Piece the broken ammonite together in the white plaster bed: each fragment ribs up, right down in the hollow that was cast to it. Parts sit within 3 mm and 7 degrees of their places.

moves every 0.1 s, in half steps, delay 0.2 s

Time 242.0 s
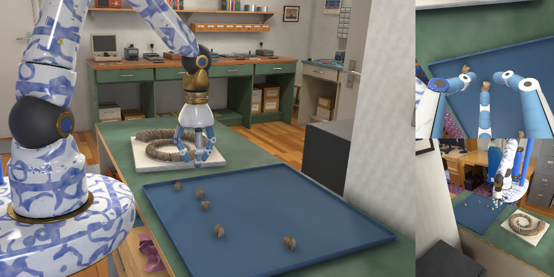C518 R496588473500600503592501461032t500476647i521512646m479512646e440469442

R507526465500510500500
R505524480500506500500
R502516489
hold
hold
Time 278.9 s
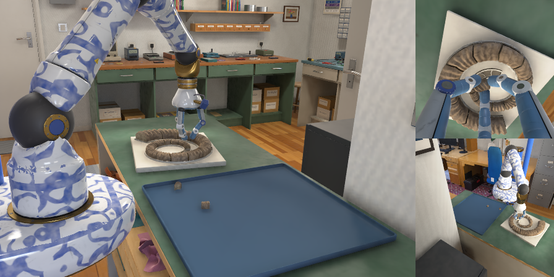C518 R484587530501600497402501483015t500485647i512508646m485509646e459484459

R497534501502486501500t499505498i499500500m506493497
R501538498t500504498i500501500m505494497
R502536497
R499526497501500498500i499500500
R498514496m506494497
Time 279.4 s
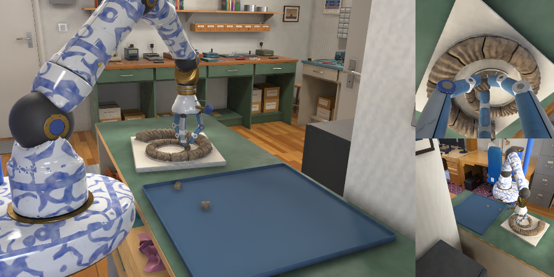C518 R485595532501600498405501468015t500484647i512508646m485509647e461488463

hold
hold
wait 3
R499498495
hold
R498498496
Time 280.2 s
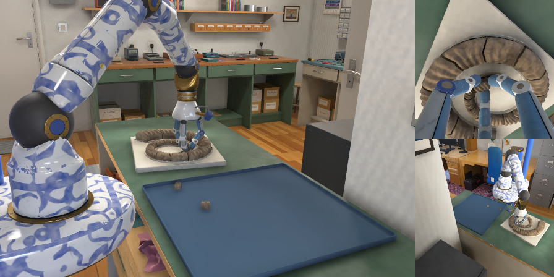C518 R485598532502600498405501468016t500484647i512508646m485509647e461489463

hold
hold
R502504497500494500500
R504506498500488500500i500499499
R502506497
R500504496502498501500m504496498
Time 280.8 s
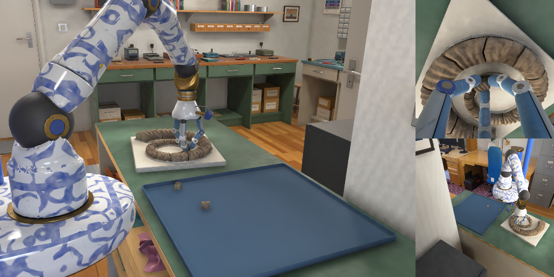C518 R485598532502600498406501466016t500484647i512508646m485509647e461489463

Rt500501499i499500500m501499499
Rt500499500i500501501m499500500
Ri501501501m499500500
Rt500498500i502502500m498501500
Rt500498500i503502500m497501500
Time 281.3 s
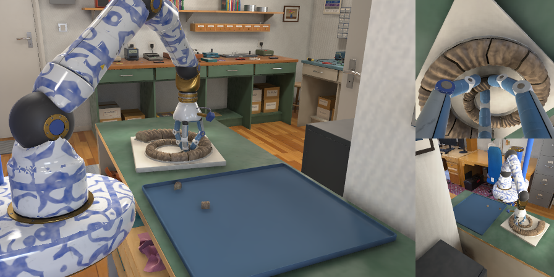C518 R485599532502600498407501463017t500483647i513508646m484510647e462489463

Rt500496500i503502500m496502500
Rt500497500m497501500
Ri502501500m499500500
Rm501499500
R498500496500498500500i502500500
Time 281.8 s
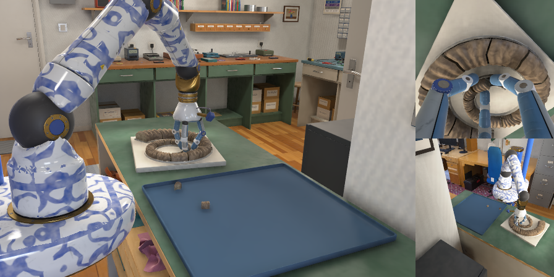C518 R485599532502600498407501463026t500479647i516510647m481511647e462489463

R500500500500488500500
R500502504500476500500
R500502507500472500500
R500500507502472501500
R501500503502482501500
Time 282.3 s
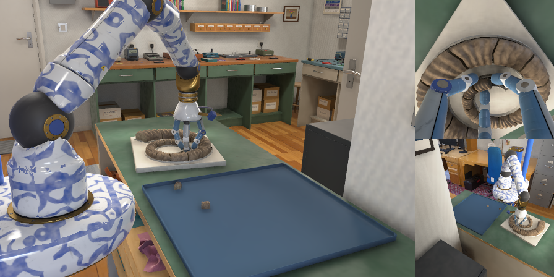C518 R485599534502600498412501452026t500479647i518510647m482510647e463490464

R498500499
R497498494501506498500
R498496492501512498500
R498486492500510500500
R498478492500508500500
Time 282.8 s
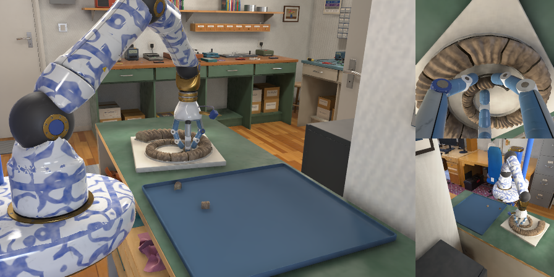C518 R486598534502600499415501447026t500479647i518510647m482510647e463491464

R498472492
R500472493502504501500
R499482495
R498494496500500500500
R498500496
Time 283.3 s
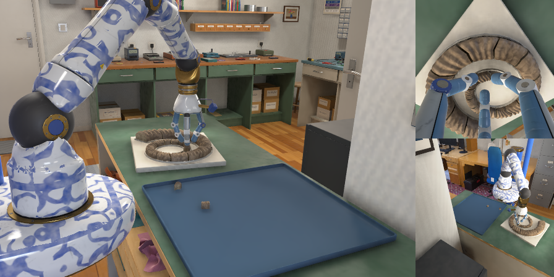C518 R485592534502600499413501451026t500479647i518510647m482510647e462488461

hold
R496500495
R483498497
R464498498
R443500499
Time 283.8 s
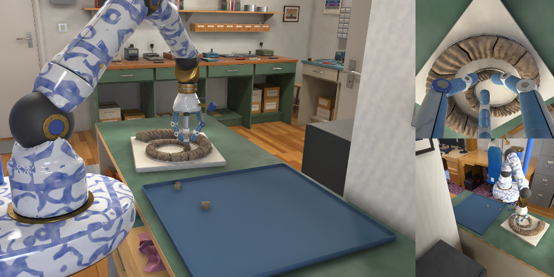C518 R484592534502600499413501451026t500479647i518510647m482510647e461487461

R428502500
R437502500
R454500499
R479500497
R493500496
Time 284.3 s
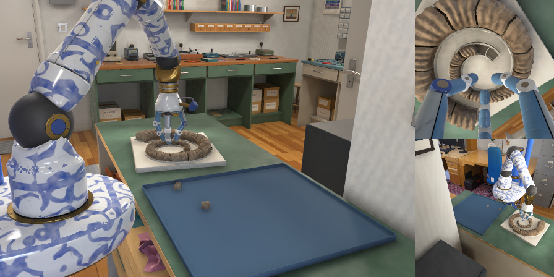C518 R470592534503600499413502451026t500479647i518510647m482510647e455484462

hold
R499500497
R504498498500502500500t500498500i502501500m498501500
R524490495500514500500t500495500i505503500m496503500
R544484496500528500500
R554490494500532500500i503502500m497502500
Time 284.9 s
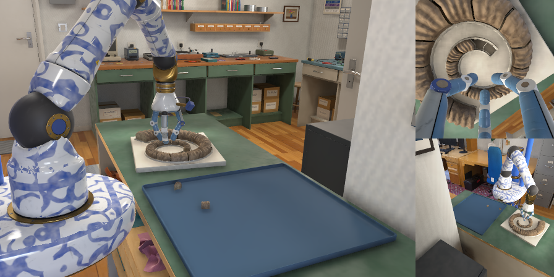C518 R469592535502600498412501453027t500478647i519511647m481511647e454484462

R550498497502532501500
R540500495502526501500
R529498494500518500500
R516500496500512500500
R507502495
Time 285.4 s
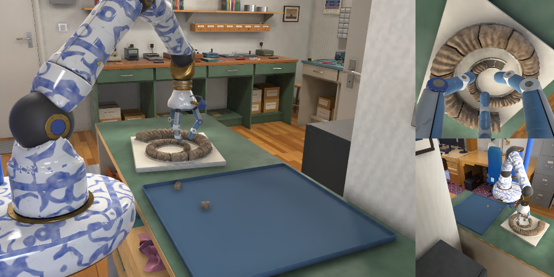C518 R482590535501600498402501479036t500474647i522513647m478513647e458486462

R503502495501502498500
hold
hold
R498504496
R498512496
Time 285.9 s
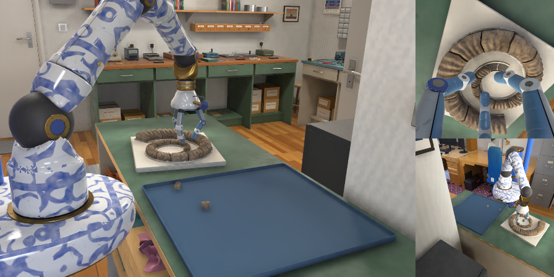C518 R484590535502600498402501482036t500474647i522513647m478513647e459487462

R498528496
R498540496
R498538496
R499526495
R496510495
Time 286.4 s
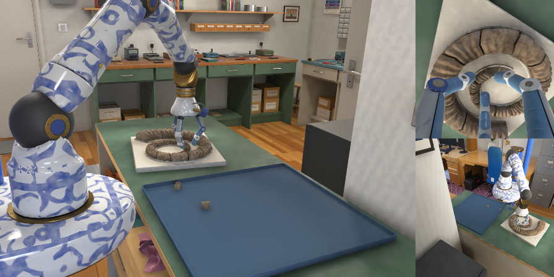C518 R483597535502600498402501482036t500474647i522513647m478513647e460490465

R493502496
R492500498
R491500499
hold
hold
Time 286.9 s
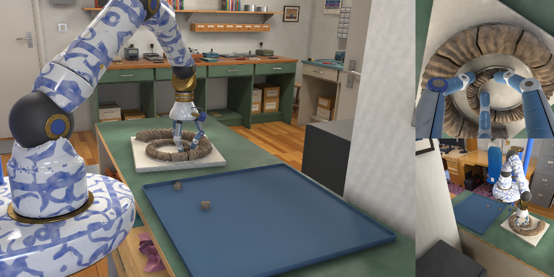C518 R482599535502600498402502482036t500474647i523512647m478513647e460490465

R500496496
R501492494
R502484492
R502474492
R501464494e494516522
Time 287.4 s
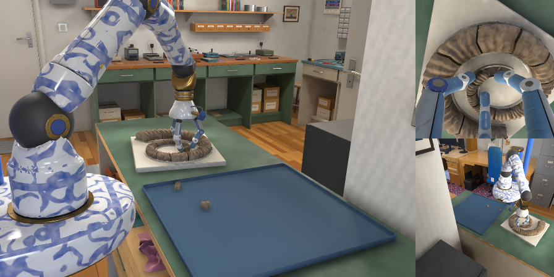C518 R482597535502600498402501482036t500474647i523513647m478513647e460489464

R499462495
R498476496
R500492496
hold
hold
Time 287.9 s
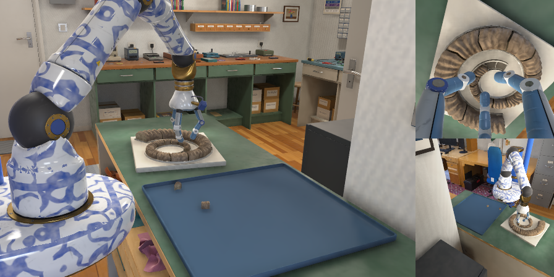C518 R483590535502600498402502482036t500474647i523513647m478513647e458486462

R499488490t500502500i499499500m501499500
R500476484500502500500
R499480467500506500500t500501500
R497492450500512500500
R498498432502516501500
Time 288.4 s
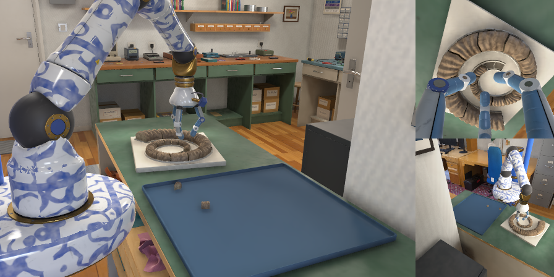C518 R483587533502600498401502483034t500475647i522513647m478513647e457484461

R499502414501520503500
R497502406499522502500
R495502402500522500500
R496502400500524500500
R497502401499524502500
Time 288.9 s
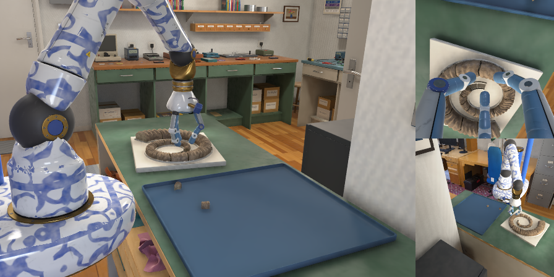C518 R482587510502600499400502503034t500475647i522512647m479512647e452473446

R496500403497522501500
R496502400497522501500
R498514404499522502500
R502530413499518502500
R501532431499514502500
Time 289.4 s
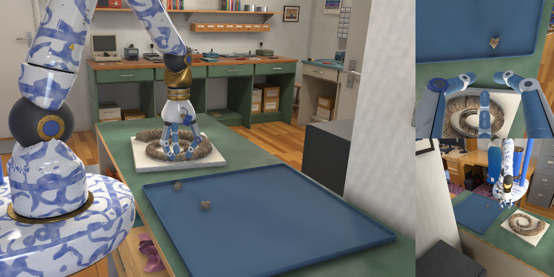C518 R481588484501600498403501525034t500475647i522512647m479512647e445467433

R500528449499512502500
R498524468498508499500
R498522480
R499512490500500500500
hold
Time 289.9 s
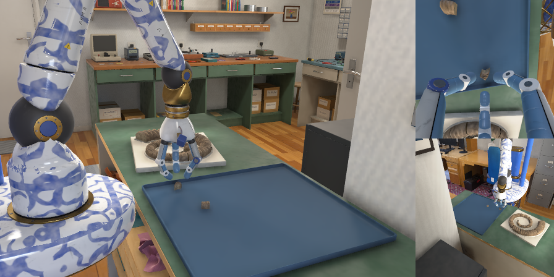C518 R481595473501600497406502534034t500475647i522512647m479512647e446467431

hold
R499502497500512500500t500504500i498499500m503498500
R500504500500522500500t500505500i496498500m504498500
R501506503500526500500t500502499i498499499m502499499
R502504501502526501500t500505498i493496498m507496498
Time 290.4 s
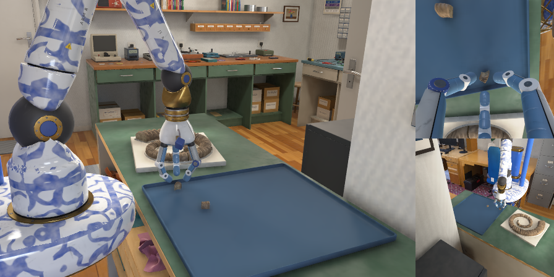C518 R481596473501600497408502539031t500477647i521512647m480512647e447467432

R502504501502526501500t500501500i499500500m501499500
R503506499500524500500t500504499i496498499m504497499
R502512501500514500500t500505499i496497498m505497498
R501518498t500499501i501500501m499501501
R500522496e518518541
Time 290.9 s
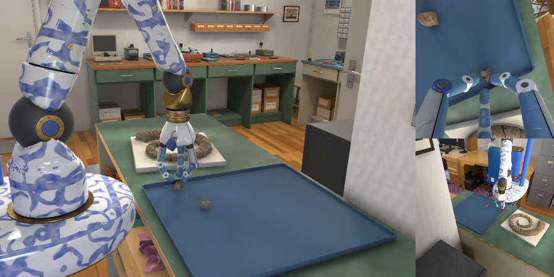C518 R481598475500600497420501560018t500483645i515509645m486508645e448469435

R499522495i503502502
R499516497
R500510496
R500506496
hold
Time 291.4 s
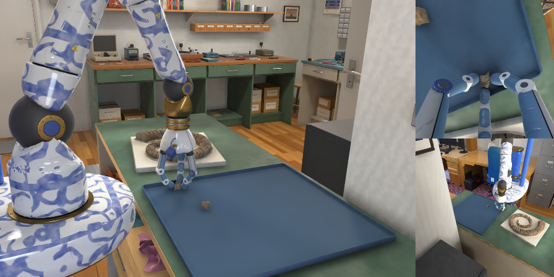C518 R481603475500600497420501560023t500480647i517510647m484509647e451470438

Rm499501500
Rt500503500i498499500m502499500
Rt500505500i496498500m504498500
Rt500505500
Rt500505500i496497500m504497500
Rt500500499i500500499m504497500
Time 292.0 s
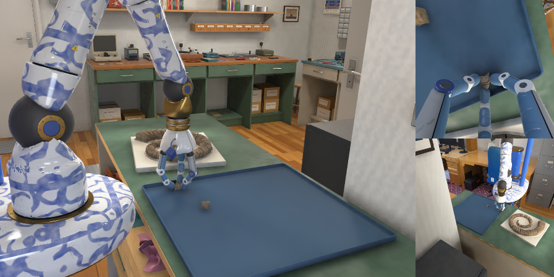C518 R481602475500600497420502560017t500484647i515509647m486508647e451470438

Ri500500499m504497500
Rt500499499m505498500
Rm505498500
Rm504498500
Rm504498500
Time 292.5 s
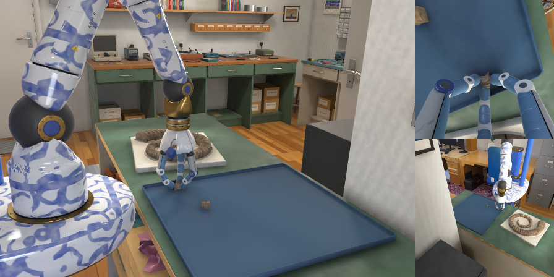C518 R481603475500600497420502560014t500483646i516509646m491505647e451470438

Rt500503499i497498499m503498498
Rt500505498i493496497m505497496
Rt500505498
Rt500505498i494496497m505498497
Rt500504499i496497498m503499498
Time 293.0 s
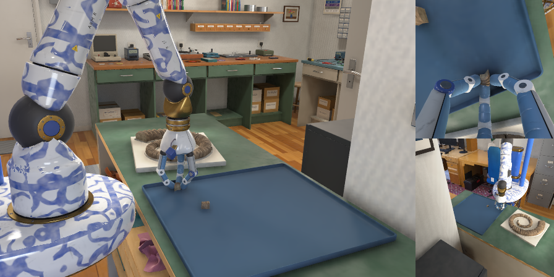C518 R481603475500600497420501560009t500484646i514509646m495502645e451470438

Rt500501500i498499500m501500500
Rt500499500i501500500m499500500
Rt500498500i501500500m499501500
Rt500497500i502501500m498501500
Rt500497500i503501500m498502500
Rt500494500i506503500m494503500
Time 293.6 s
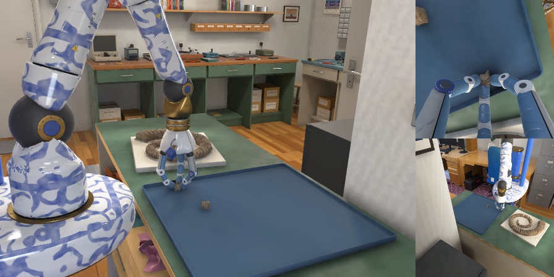C518 R481603475500600497420501560011t500484646i515509646m494503645e451470438

Rt500493501i507503501m489507501
Rt500493501i507503501m489506501
Rt500494501i506503501m492505501
R500500496t500495501m496503501
R502490497t500499501i501501501
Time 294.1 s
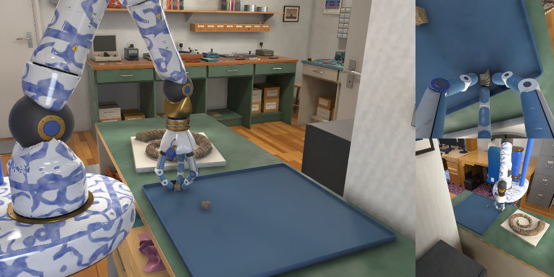C518 R481603475500600497420501560027t500477646i521512646m484509646e451470438

R501478498t500504499i495497499m503499499
R499466497t500507498i491495497m506496497
R499458495t500506498
R497472494t500501501i500500501m497502502
R499490495t500500501i500500501m499501501
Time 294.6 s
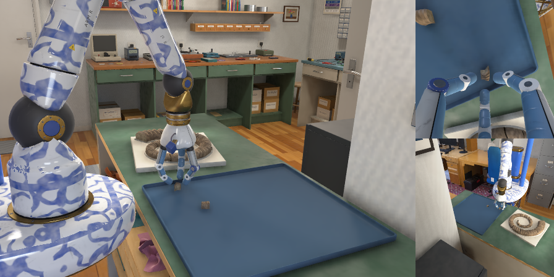C518 R481597475500600497420501560023t500479645i518510645m486508645e446468434

Rt500498501i503502502m494504502
hold
Rm497502501
hold
R500502496
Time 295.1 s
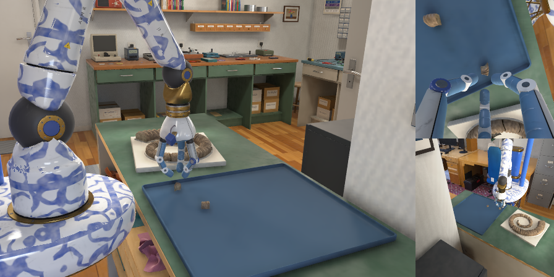C518 R481594475500600497420501560027t500478646i519511646m482511646e445467433

hold
R500502496
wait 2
R498502492500488500500t500501500i499499500m502499500
R498504487500476500500t500502500i497498499m503498499
R498506487502480501500t500505498i494496497m507496497
R500508493502488501500t500501500i499500500m501499500
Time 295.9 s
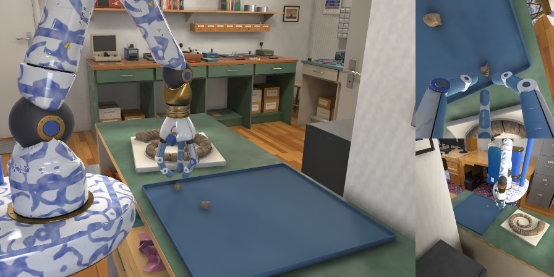C518 R481595474500600497418502557027t500478646i519511646m481511647e445467433

R500506496500494500500t500503499i497498499m504498499
Rt500499502i502501502m497502502
Rt500501500i499499500m501499500
Rt500498501i502501501m497502501
R500504496
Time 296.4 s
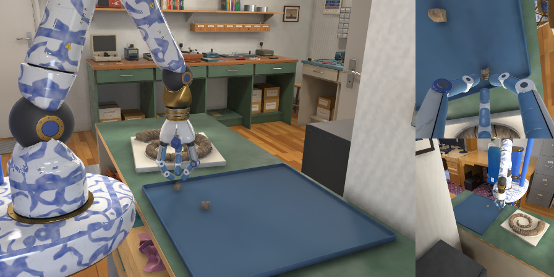C518 R481596473500600497412501548020t500481646i516509646m485509646e446468433

R500514496
R499524497500502500500
R499528497
R500526496
R500520493
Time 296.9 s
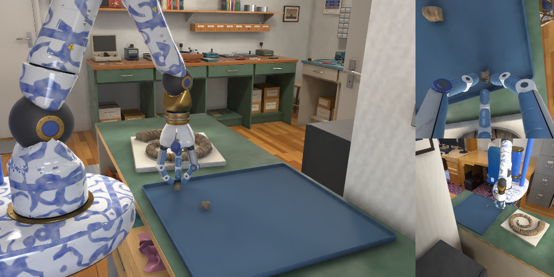C518 R481599473500600497412502548023t500480647i517510646m483510646e448468434

R499512495
hold
hold
R500504496502502501500
Rt500505500i497498500m504498500
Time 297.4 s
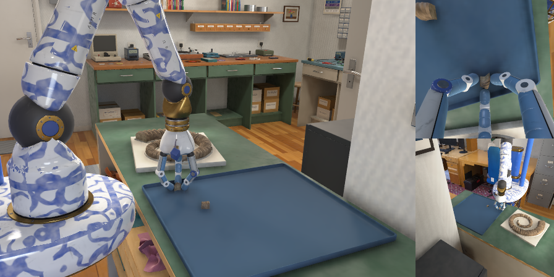C518 R481603473500600497413502548023t500480647i517510646m483510646e451470437

hold
Ri496498500
Rt500499500i501500500m504497500
Rt500499500
Rm504497500
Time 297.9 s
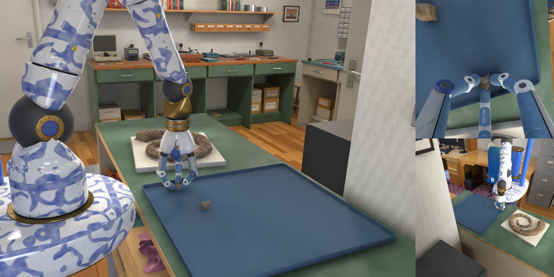C518 R481603473500600497413502549017t500483647i515509647m487508646e451470436

Rm504498500
Rm504498500
Rm504498500
Rm504498500
Rm504498500
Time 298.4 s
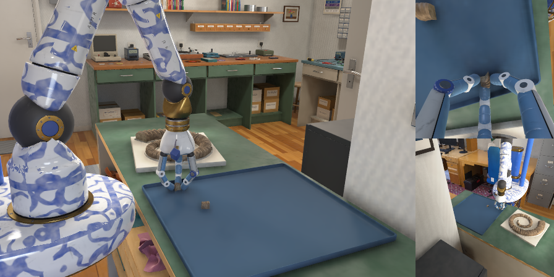C518 R481603473500600498413501549014t500482647i516509646m492505647e451470436

Rt500502499i498499499m501499499
Rt500505498i494497497m505497496
Rt500506498i493496497m505497496
Rt500504499i494497498m503498498
Rt500499500i499499499m496503500
